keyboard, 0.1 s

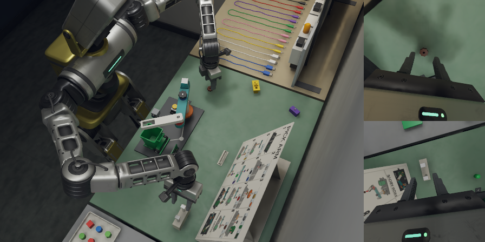R -79 1098 368, -12 97 -23, -88 0 47, 42. L 39 1175 919, -1 100 0, 37 0 -93, 47. Base. Camera 1231, -6 85 53, 100 7 0

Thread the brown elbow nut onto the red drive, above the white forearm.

L> f4 w1
